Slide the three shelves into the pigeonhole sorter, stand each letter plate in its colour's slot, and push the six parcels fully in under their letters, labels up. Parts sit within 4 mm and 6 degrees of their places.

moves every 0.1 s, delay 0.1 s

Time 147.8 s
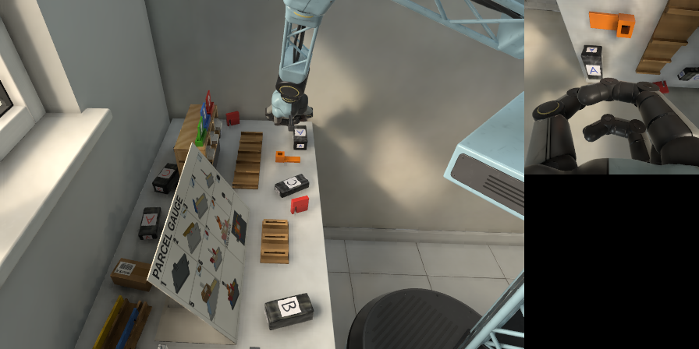C542 R529671515501582557400499503054t500467668i530475619m500544678r470475619e539520407

R520522511505500500500
R520522511504500500500
R520522512504500500500
R518520511504500500500
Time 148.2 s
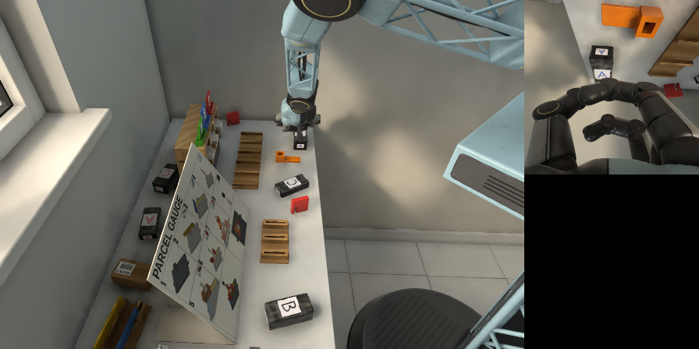C542 R537680519502579562400500503054t500467668i530475619m500544678r470475619e535532406

R515516508504500500500
R510509506
R505504503
hold
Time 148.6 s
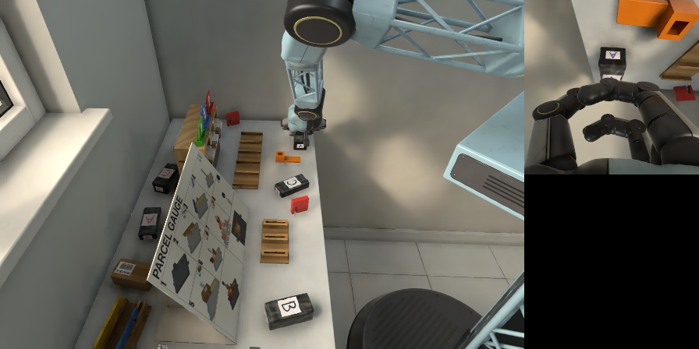C542 R542685523502576565400499503054t500467668i530475619m500544678r470475619e532543405

hold
R500503500
R500506502
R500510503
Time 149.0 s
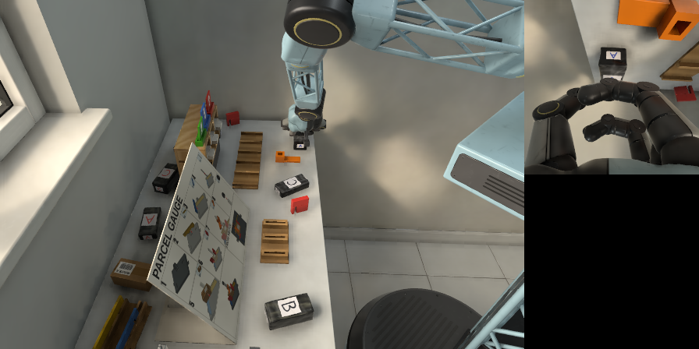C542 R542686523502576565400499503054t500467668i530475619m500544678r470475619e532544405

R500512503
R501514503
R500515503
R500514504
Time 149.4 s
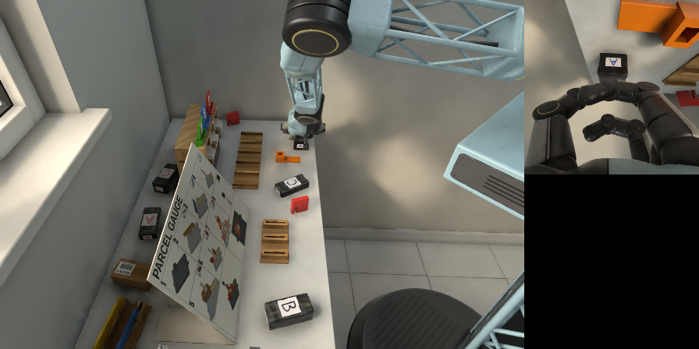C542 R542691524502576565400499503054t500467668i530475619m500544678r470475619e531548406

R501514504
R501514504
R500514503
R500512502t500501499
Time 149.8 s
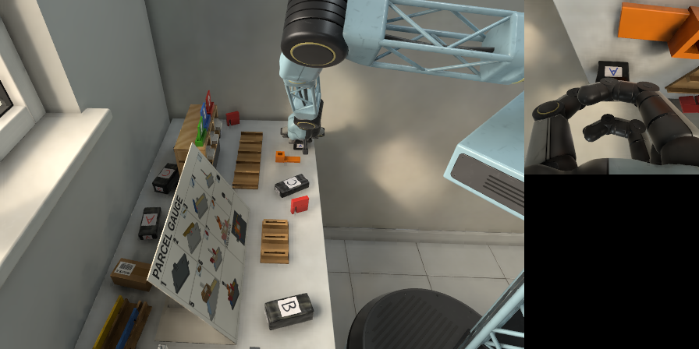C542 R542697526502576565400499504054t500466668i530475619m500544678r470475619e531554408

R501508501
R501504501t500501500
hold
Rt500499501
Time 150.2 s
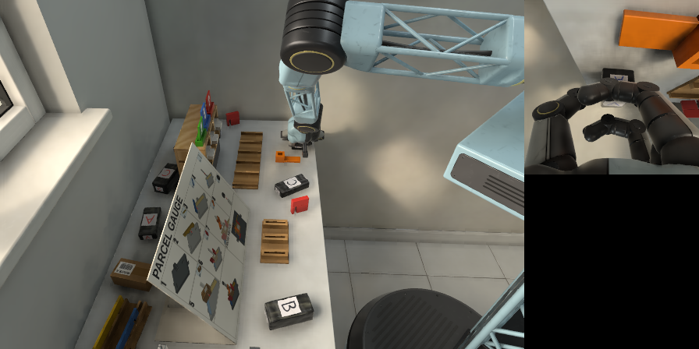C542 R543700526502576565400499503054t500467668i530475619m500544678r470475619e531558409

hold
hold
Rt500494501
hold
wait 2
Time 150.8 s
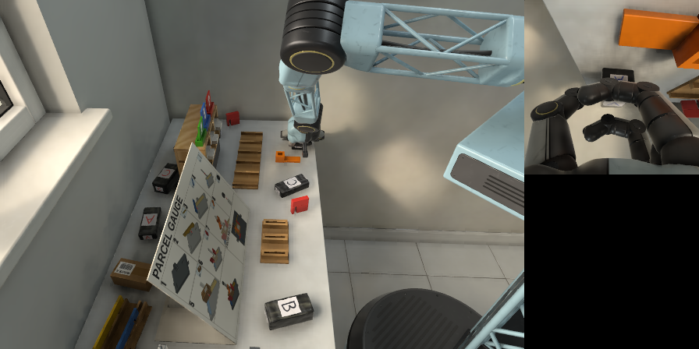C542 R543700526502576565400499503059t500462669i530475619m500544678r470475619e531558409

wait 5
R499497500499500500500
R499494499498500500500
R499490499497501500500
R500488499495501500500
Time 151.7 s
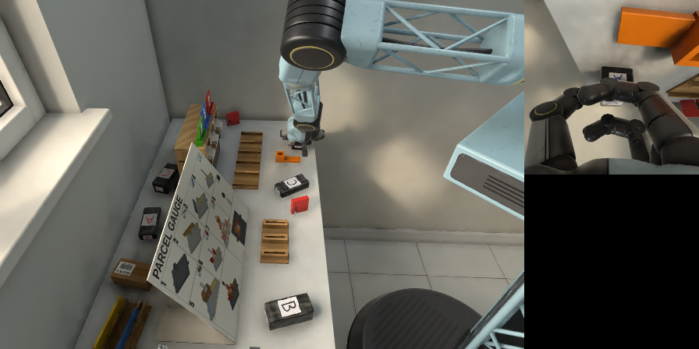C542 R542699526502577564400499503060t500461669i530475619m500544678r470475619e531555410

R499487499495502500500
R499486499495501500500
R499486498494501500500
R500486499494501500500
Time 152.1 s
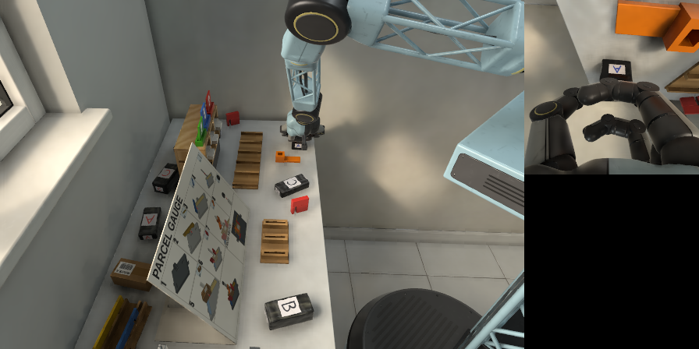C542 R542694525503580559400500505060t500461669i530475619m500544678r470475619e534545417

R500489501
R500492501497501500500
R499495499
hold
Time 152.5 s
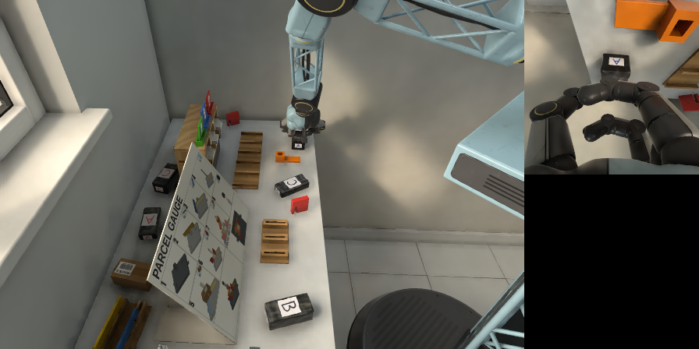C542 R542690525503584555400500506060t500461669i530475619m500544678r470475619e537535423

hold
hold
Rt500498500i500502508
Rt500504500i500506512
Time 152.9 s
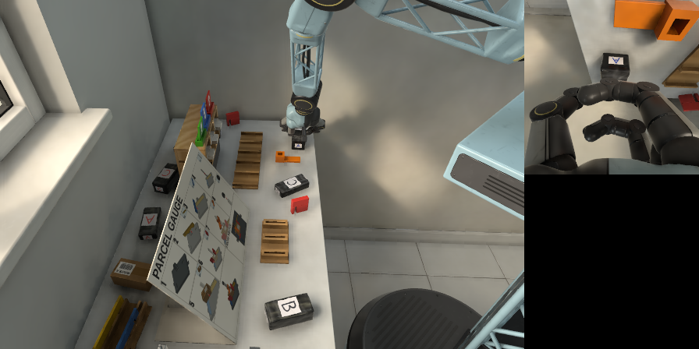C542 R542689525504584554400500507060t500461669i530475619m500544678r470475619e538534424

Ri500507512
Ri500508512
Ri500508512
Ri500509512
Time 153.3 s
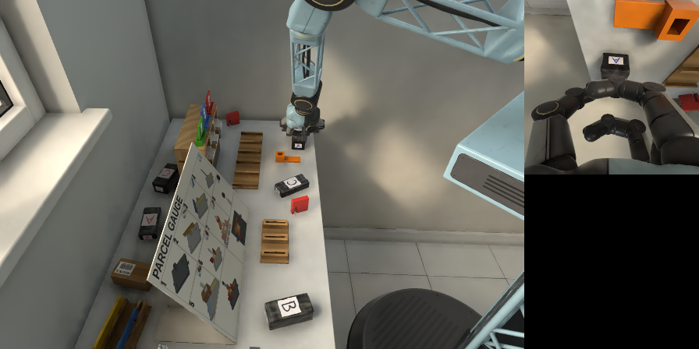C542 R542689525504584554400500507057t500464669i530481633m500544678r470475619e538534425

Ri500510511
Ri500511511
Ri500511510
Ri500512510
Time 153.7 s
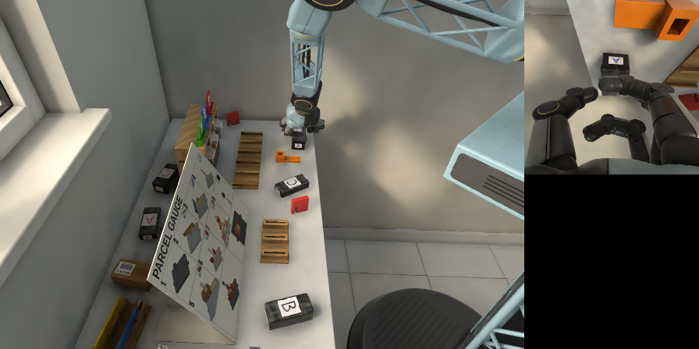C542 R542689525504584554400500507056t500465669i530493648m500544678r470475619e538534425

Ri500513509
Ri500514509
Ri500514508
Ri500515507
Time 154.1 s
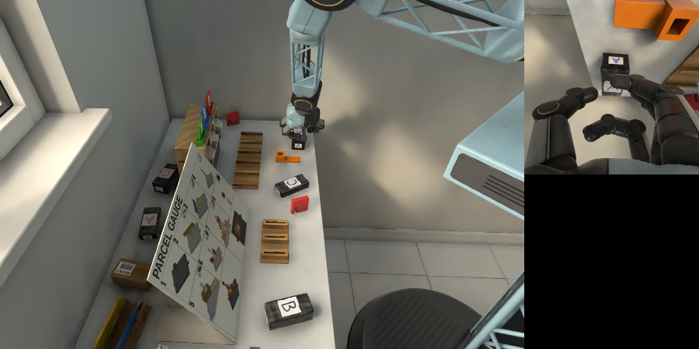C542 R542689525504584554400500507056t500465669i530508660m500544678r470475619e538534425

Ri500515506
Rt500496502i500516506
Rt500489505i500516505
Rt500490505i500517504
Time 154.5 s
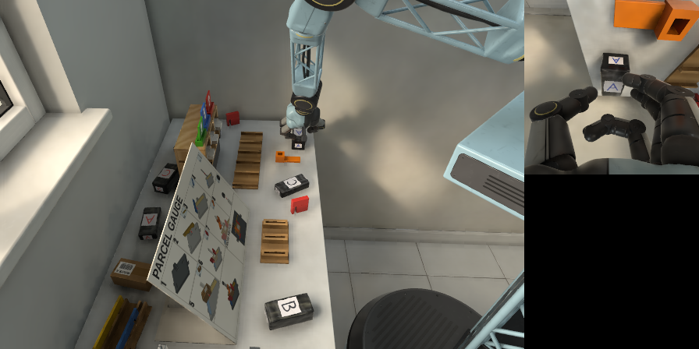C542 R542689525504584554400500507058t500463671i530527669m500544678r470475619e538534424

Ri500517503
Ri500516502
Ri500513502
Ri500510502
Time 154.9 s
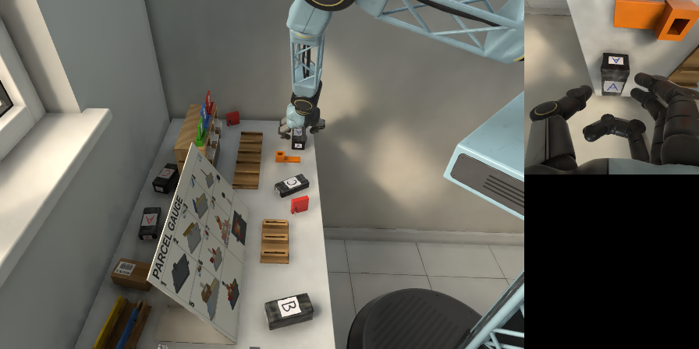C542 R542689525504584554400500507067t500454676i530548674m500544678r470475619e538534425

Ri500507502
Ri500507502
Ri500507502
Ri500507501
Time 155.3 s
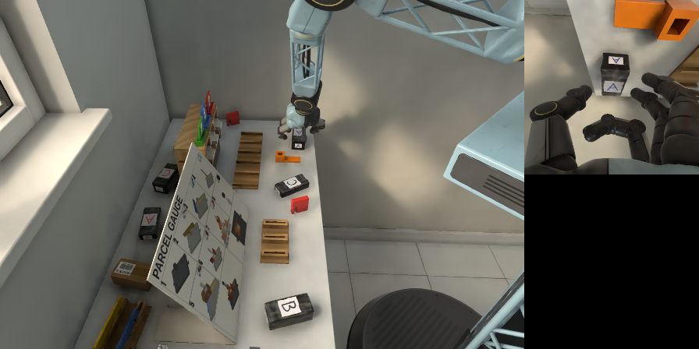C542 R542689525504584554400500507068t500453676i530559676m500544678r470475619e538534425

Ri500507501
Ri500507501
R500501500
R500504500
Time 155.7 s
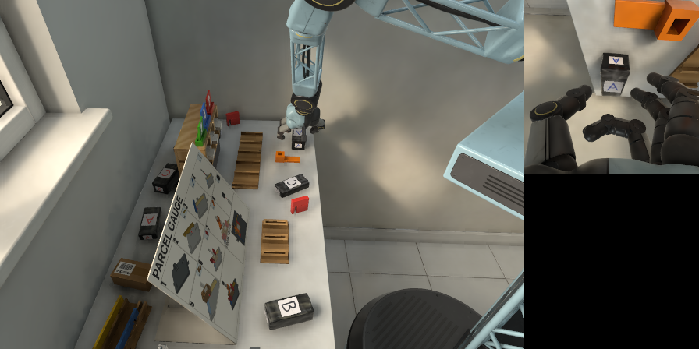C542 R542689525504584554400500507068t500453676i530568678m500544678r470475619e538534425

R500508501499501500500
R500511502
R500512502
R499512502499501501500
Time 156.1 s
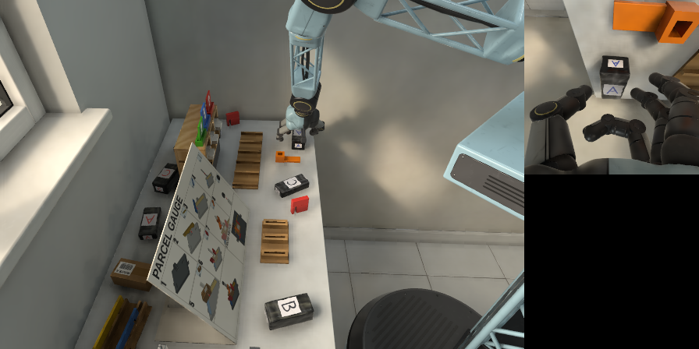C542 R542692525504585553400500508068t500453676i530571678m500544678r470475619e538536426

R498511502
R499511503
R499511502500501500500
R499508501
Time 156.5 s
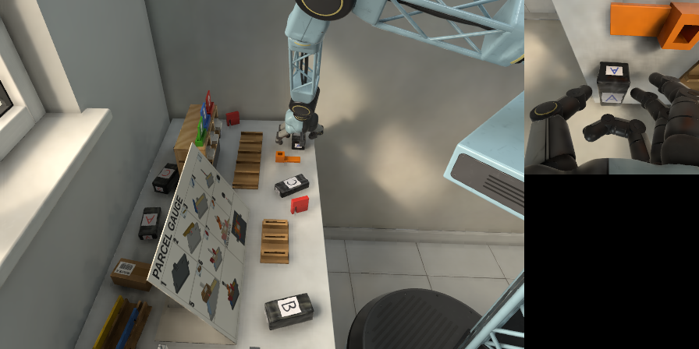C542 R541697526504585552400500509068t500453676i530571678m500544678r470475619e538540428

R500504501
hold
R500500500
hold
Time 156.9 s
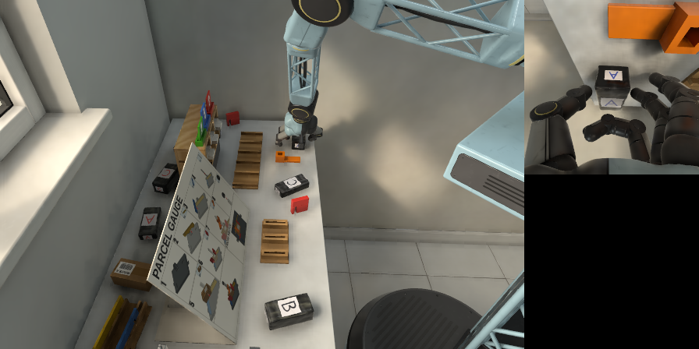C542 R541699527505585553400500509068t500453676i530571678m500544678r470475619e537542429

hold
R501500500t500512500m500488500
Rt500518500m500492503
Rm500492503
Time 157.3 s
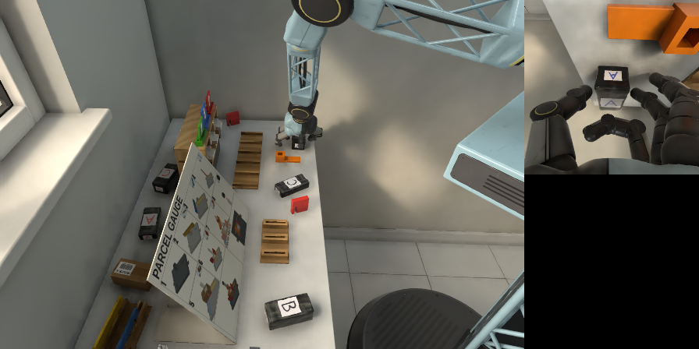C542 R541699527505585552400500509063t500455676i530571678m500542678r470475619e537542428

Rt500510500m500492503
Rt500513499m500490501
Rt500517498m500487500
Rt500520496
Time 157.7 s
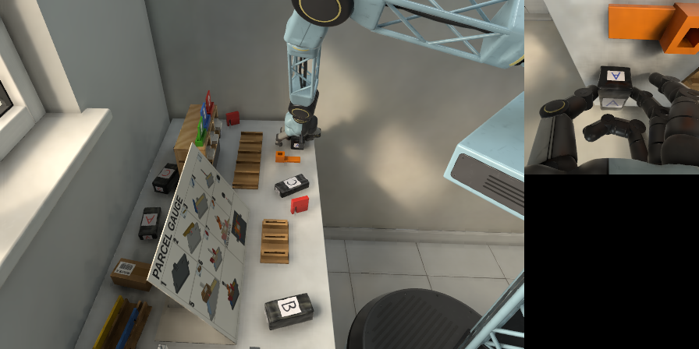C542 R541699526504585553400499509049t500467677i530571678m500539683r470475619e537542428

Rt500521494
Rt500520492
Rt500517491
hold
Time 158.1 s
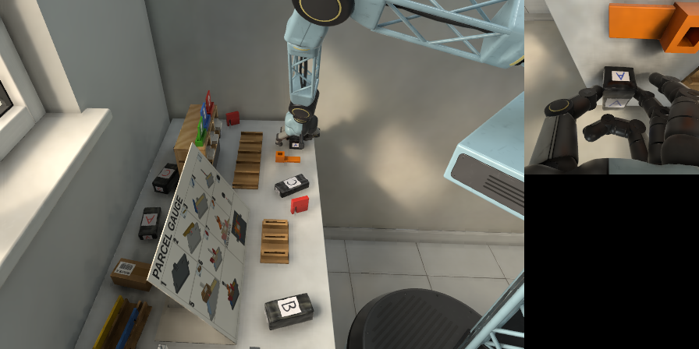C542 R541698527504585553400499509048t500474676i530571678m500545684r470475619e537542428

hold
hold
hold
hold
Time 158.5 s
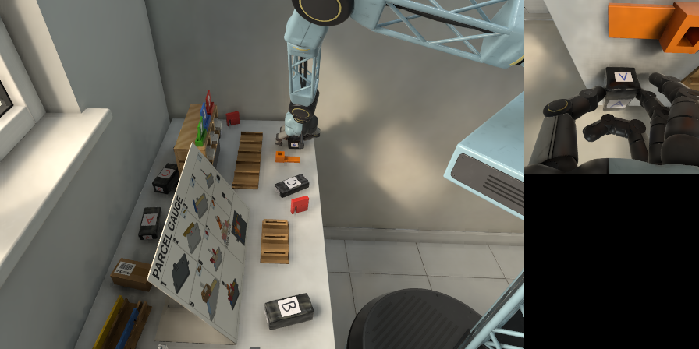C542 R541698527504585553400499509047t500477673i530571678m500548684r470475619e537542428

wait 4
Rt500493500i500504500m500487498
Rt500489500i500504501m500484498
Rt500488500i500504501
Rt500494499i500505501m500489499
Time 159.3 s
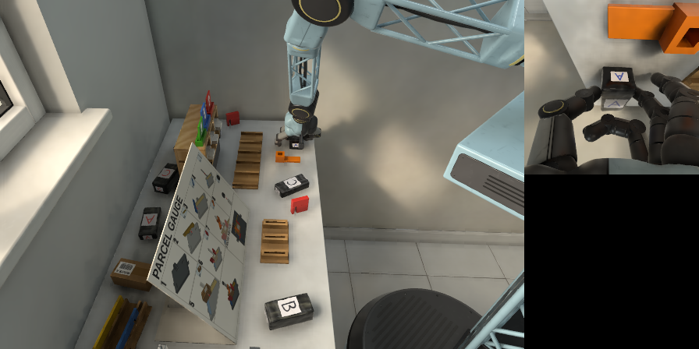C542 R541699527504585553400499509050t500468674i530575679m500541683r470475619e537542428

Rt500504499i500506500m500492499
Rt500512498i500507500m500493499
Ri500507499m500492498
hold
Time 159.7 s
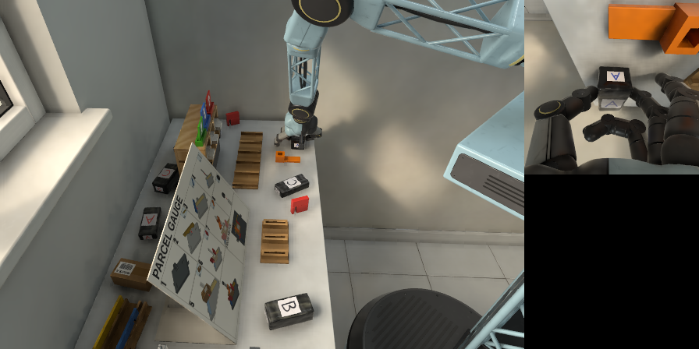C542 R541699527504585553400499509049t500466674i530583679m500538683r470475619e537542429

Rm500488497
Rt500507498m500486497
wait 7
R500497500
R500493500
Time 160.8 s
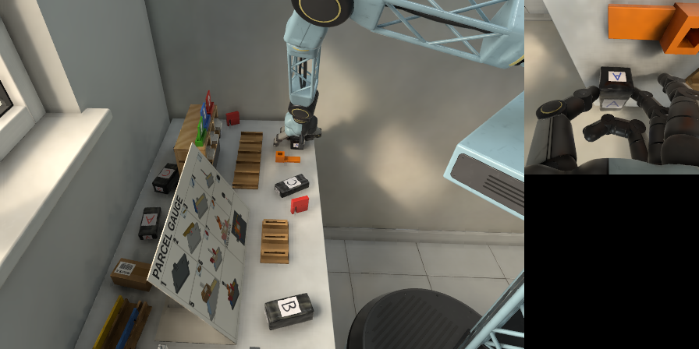C542 R541699527505585552400500509049t500468674i530586678m500539682r470475619e537542429

R499489499
R499486498
R498484498
R498484498
